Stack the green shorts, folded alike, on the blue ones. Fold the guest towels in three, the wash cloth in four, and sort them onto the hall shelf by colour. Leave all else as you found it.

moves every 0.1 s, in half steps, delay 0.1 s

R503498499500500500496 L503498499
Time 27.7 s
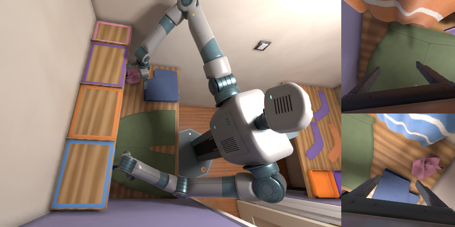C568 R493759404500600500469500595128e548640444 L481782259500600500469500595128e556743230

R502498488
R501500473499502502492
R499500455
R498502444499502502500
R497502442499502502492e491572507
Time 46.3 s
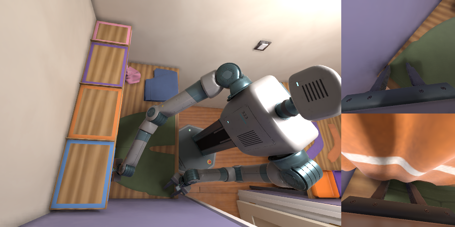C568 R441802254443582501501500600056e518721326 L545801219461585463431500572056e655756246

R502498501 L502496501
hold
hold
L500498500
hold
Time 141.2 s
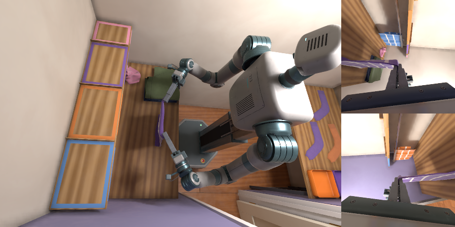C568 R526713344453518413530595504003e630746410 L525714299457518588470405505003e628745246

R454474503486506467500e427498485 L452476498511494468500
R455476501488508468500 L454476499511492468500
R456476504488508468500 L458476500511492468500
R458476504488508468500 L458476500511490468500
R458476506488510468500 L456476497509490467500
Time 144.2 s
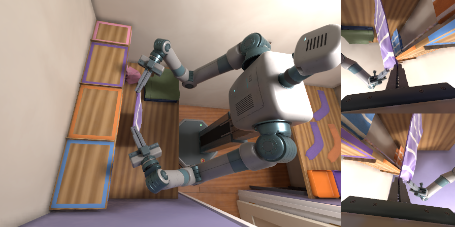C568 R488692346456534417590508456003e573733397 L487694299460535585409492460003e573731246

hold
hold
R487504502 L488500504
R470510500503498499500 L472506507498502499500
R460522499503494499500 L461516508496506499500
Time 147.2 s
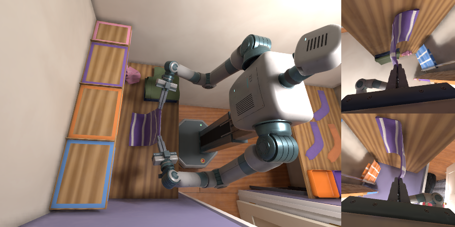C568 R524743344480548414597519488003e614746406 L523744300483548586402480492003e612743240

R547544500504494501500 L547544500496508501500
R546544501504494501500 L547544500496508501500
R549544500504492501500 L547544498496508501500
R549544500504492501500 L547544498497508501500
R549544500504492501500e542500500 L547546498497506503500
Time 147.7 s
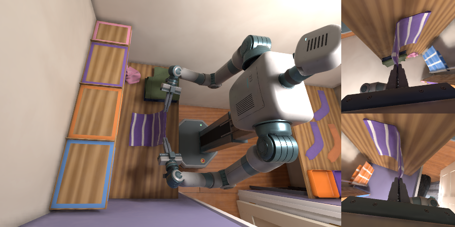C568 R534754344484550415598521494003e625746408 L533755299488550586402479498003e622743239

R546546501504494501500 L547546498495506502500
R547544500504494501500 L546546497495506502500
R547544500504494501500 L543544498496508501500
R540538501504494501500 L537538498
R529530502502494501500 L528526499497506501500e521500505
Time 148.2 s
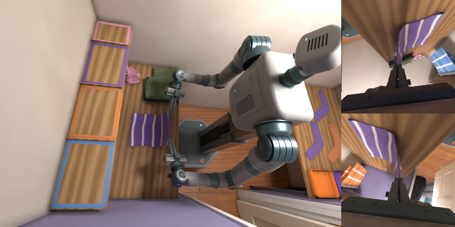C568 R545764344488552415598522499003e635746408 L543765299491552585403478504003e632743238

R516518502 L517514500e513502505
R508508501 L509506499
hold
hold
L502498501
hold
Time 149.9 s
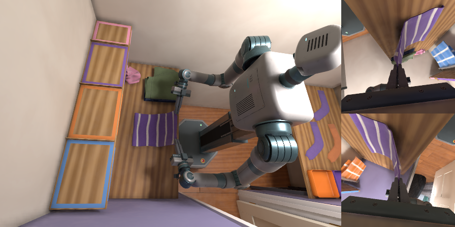C568 R553759344486548413597526499003e645745409 L552760299490548587404474503003e643742238

R523468500495502507500 L525468500504498506500
R522466499494502506500e526496492 L527466501507500505500
R520468498e522496493 L523470500507500505500
R515474499494500504500e517496493 L518476498505500504500
R511482500 L513484500
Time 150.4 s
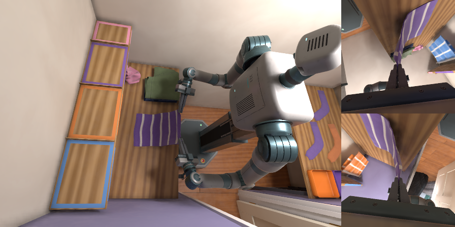C568 R558751343483543412595530496003e651744408 L558753299487544589405470501003e649740238

hold
hold
hold
hold
hold
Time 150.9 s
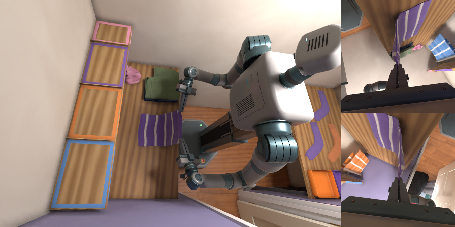C568 R559750343483542411595531496003e652743408 L559752299486543589405469500003e651740238

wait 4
R502510501502500501500 L502508501
R501524503503502499500 L502520501498498499500e502504511
R502540505504502495500 L502536501495498496500e504504514
R502550507506502494500 L501546503494498494500
R500554506507500492500 L501554503492500493500
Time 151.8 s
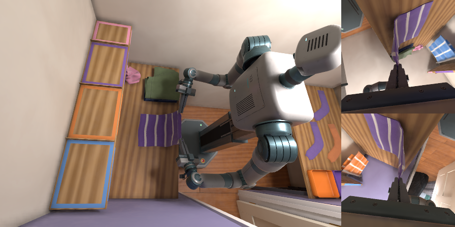C568 R559754344483543412595530496003e653743408 L559755299486544589404470500003e651740240

R498554506507500492500 L499558502492500493500
R498554506507502492500 L496556501492500493500
R497554503508502490500 L494554500493498491500
R495554502509502486500 L489552500491496488500
R489552502508504484500 L485550501491496484500
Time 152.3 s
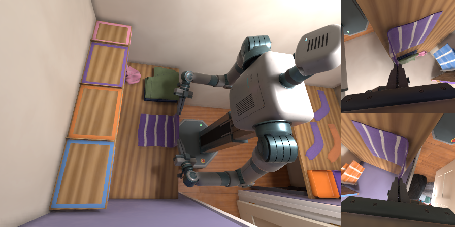C568 R558766345485549414597523497003e652743408 L558768300489549586403476501003e650741241

R482550504509506482500 L478548501491496482500
R477548505507506481500 L472546501492494480500
R473544505507506479500 L468542499492494480500
R468538506509506480500e449510488 L466538501490494480500e450512514
R462532506510506478500 L464532500488494479500
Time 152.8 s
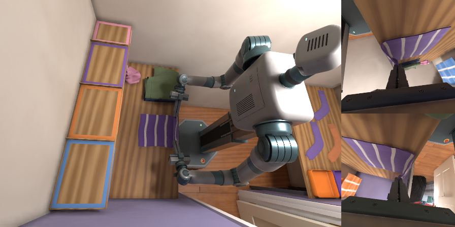C568 R554777345489554417599511494003e645745407 L553778300493554584401489499003e642743242

R458528506510508478500 L460530501488492479500
R453526507510508478500 L458528500488492479500
R453526507512508479500 L455528501488492479500
R456530506511508481500 L455528501488492481500
R458532504510508482500 L456530499490492481500
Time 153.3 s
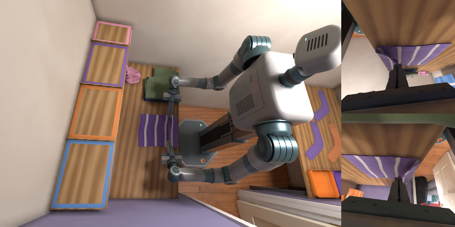C568 R544785346496562421599493489003e631747404 L543786300499562579400507493003e628745245

R461536503510508484500 L458530498491492484500
R463536502510508484500 L460532499490492486500
R465538503509508486500 L462532499489490488500
R468538501509510486500 L465532498489490488500
R471532503508508490500 L471526498491492490500
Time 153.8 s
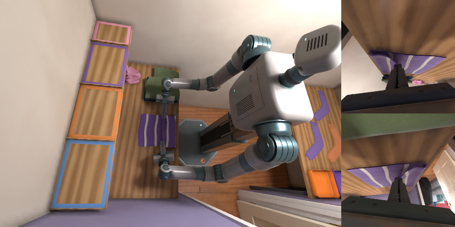C568 R534794346500567426596481482003e620747402 L533794301502567574403519486003e616745248

R478524501505506491500 L482522498494494492500
R489512502 L491512497
hold
L501498498497500501500
hold
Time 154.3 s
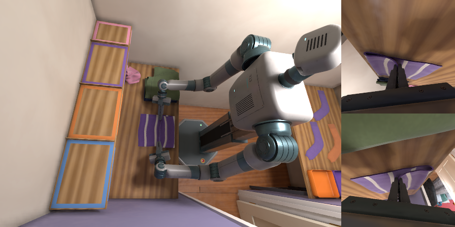C568 R529799346501569428594475478003e614747400 L528798301503569572405524481003e611745249

hold
R499500504 L502502501
R498500506 L501504504498500499500
R497500508 L502504507
R497500508500500500515 L502504507498500499514
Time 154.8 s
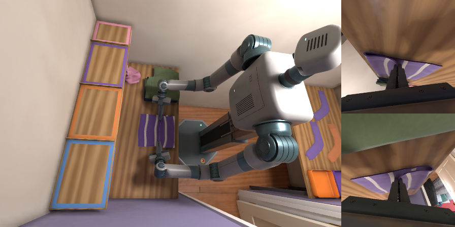C568 R529799346501569428594475477003e614747400 L528799301503570572405524481003e611745250

R495500507500500500506 L500504506498500499506
R496498505 L496500505
R496496501500500500505 L495498502500500500508
R494496500500500500516 L496498501500500500516
R494496500 L496498501
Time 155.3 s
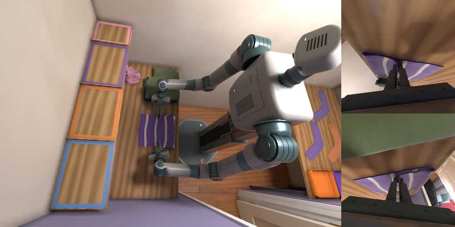C568 R528799347501569428594475477016e612746401 L528800302504570571405525481012e610745250

R495494502 L494496498
R499488510501498503500 L496488492499502502500
R500480519503498503503 L498480482499502504503
R502468530503496503500 L497468471498504506500
R502460537502496505500 L498460463498504506500
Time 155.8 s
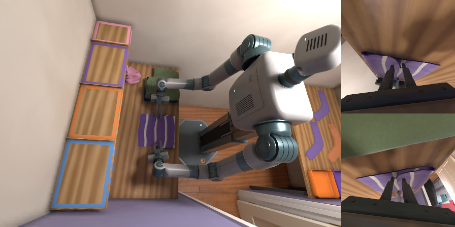C568 R527798349501570428595476478027e611746402 L526798301504570571405524482027e608745249

R497460537502494505500 L496460464496506505500
R496466530504494506504 L495466471496506505504
R491476520506494506500 L494478481494506504500
R490488511508492507500 L491488490494508506500
R485498507510492508500 L486496497491510507500
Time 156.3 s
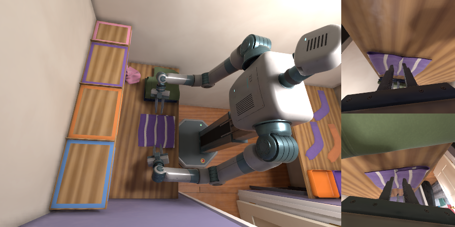C568 R526790356501572431596481481031e610745407 L525791294504573569403519485031e607743244

R481502506513490507503 L482500498488510509503
R473504503514490507500 L475502500486510510500
R468502501514490509500 L468504501486510510500
R461504497514490509500 L458504504486510510500
R455504497514490509503 L453504507486510510503
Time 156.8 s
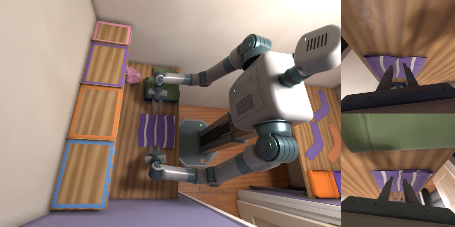C568 R520790357501579438598488487034e604744408 L520791293504579561401512491034e602742243

R448504492516490510500 L447504511486510510500
R445504489516490510500 L446504515486510510500
R440506483516490510500 L440508519484508509500
R439510481514490507503 L439510523486508510503
R445508481513494507500 L445510523488508509500
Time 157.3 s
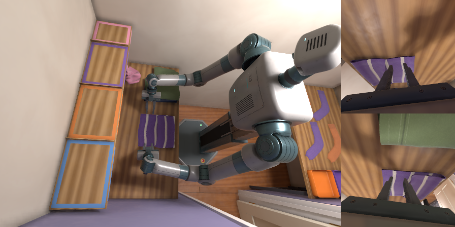C568 R510792355500585447600495493037e592741406 L509792295503585553400505498037e590739246

R455506482509494505500 L457508519491506507500
R476502489 L477504511
L494500506
R501498498501500503500
hold
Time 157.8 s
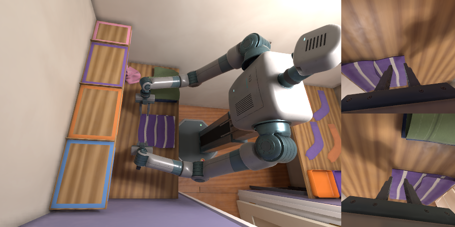C568 R499794351500588453600499498040e583737402 L499795299501589547400500502040e582737250

hold
R500504500 L499502502
R500510500 L499506502
R500518500 L499514502
R502524501500502500500 L499520502
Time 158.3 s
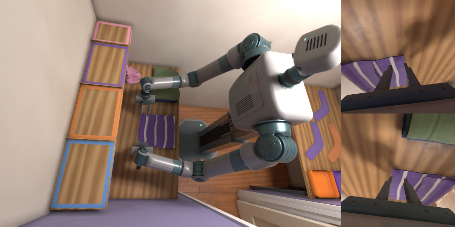C568 R499794351499588453600500498040e583738402 L499795300501588547400500502040e582737250

R502526501 L499522502
R500526500 L499520502
R500520500 L500518500
R501516498 L502514501
R503508499499500502500 L502508501
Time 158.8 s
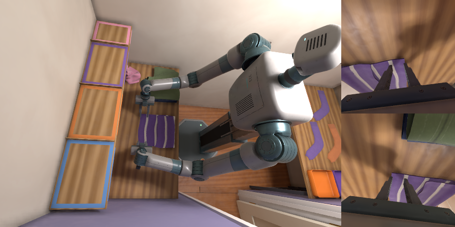C568 R499801351499588453600500498040e583738401 L498800300501588547400500502040e581737252

hold
hold
hold
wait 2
R502502501 L502500501
L502502501
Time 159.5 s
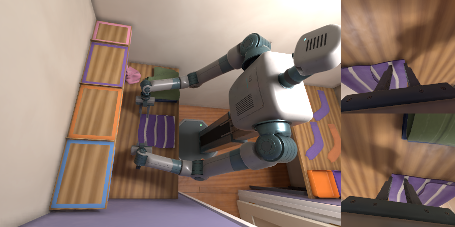C568 R499802351498588453600501498040e583738401 L498801300501588547400500502040e581737252

R502502501 L502504501
L502504501
R502502501 L502504501
L502504501
R502504501
R502504501500500500490 L503504499500500500490
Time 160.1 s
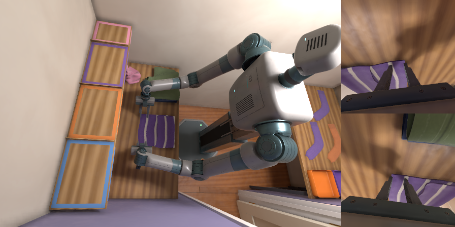C568 R499802351498588453600501498040e583738401 L498802300501588547400500502040e581737252

R506502502500500500490 L504504499500500500490
R508502501 L509502499500500500493
R510504501500500500497 L511504500
R511504500500500500490 L513504500498500499492
R511502500 L511504500
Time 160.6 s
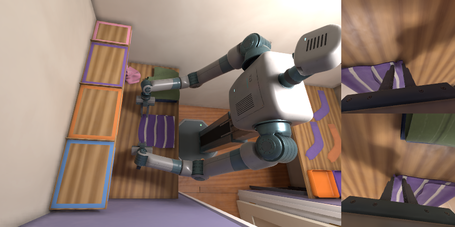C568 R500802351498588452600500498021e584738401 L499802300501588547400500502020e582737252

R511502500500500500496 L511504500500500500496
R511504500 L511504500
R511504500501500498493 L511504500500500500494
R511502500 L513504500
R510504501500500500497 L511504500498500499497
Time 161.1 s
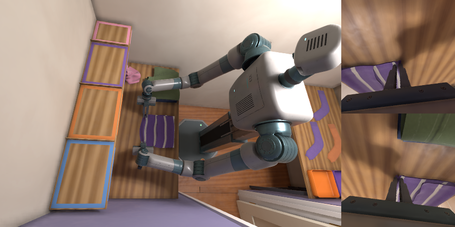C568 R501802351498588452600501498009e586739401 L500802300501588547400500502010e583738252

R511504500 L511504500
R511502500 L511504500
L511504500
R508504501 L511504500
R506504500501500498490 L509504499501500498490
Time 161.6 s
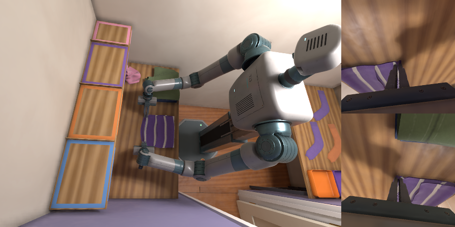C568 R502802351498588452600501497005e587739401 L501802300500589547400499502006e584738251

hold
hold
hold
hold
R507494498501500503500 L507496498499500502500
R509482499502500505500 L509486499499500504500
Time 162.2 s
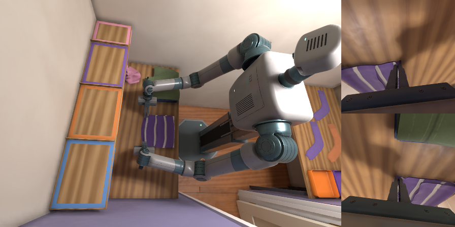C568 R503802351498588452600500497004e587739401 L502802300501588547400500502004e585738251

R513468498502500507500 L513472500499500508500
R515456499501498509500 L517460500499502510500
R522454499500498513500 L523458500500502513500
R528458499501498515500 L526460499501500515500
R532462499500500517500 L532464501500500517500
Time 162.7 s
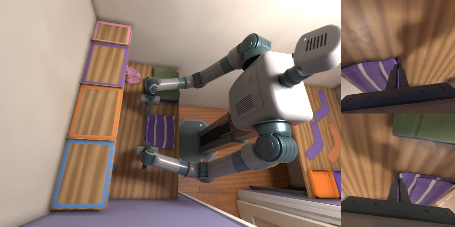C568 R506794350492588453600507498004e592741403 L505795300495589546400493503004e590740249

R536464500500500517500 L536464500502500518500
R542468500500500519500 L541468498502500520500
R544472501500500519500 L546472497502500520500
R547480500500500519500 L546478497502500520500
R545486499502500520500 L545484499500500519500
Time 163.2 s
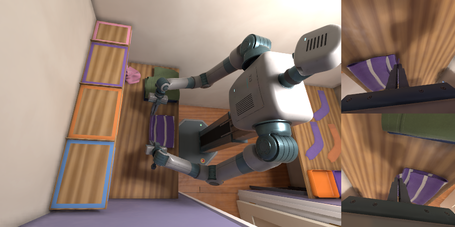C568 R513788350481587454598520498004e607745406 L513789300483587547402479502004e605743245

R545494499501500522500 L545494499499500521500
R545498499501500522500 L545500499501500522500
R547504500501500522500 L547502498501502522500
R547506500501500522500 L548504496501500522500
R547508500500500523500 L547508498501500522500
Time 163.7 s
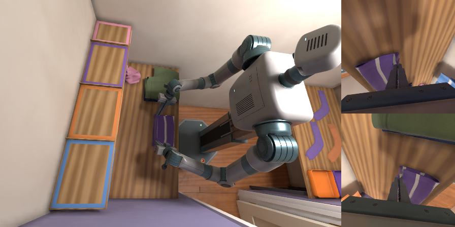C568 R525787350467583455593537498004e624746408 L524787299468582547407463503004e623744242

R547510500500500523500 L547512498501500522500
R547512500499500521500 L545512499501500522500
R545514499499500521500e578488513 L543512498501500522500
R543518498500500519500e574486511 L541516498499500521500
R541522498502500520500e571484508 L541520498500500519500
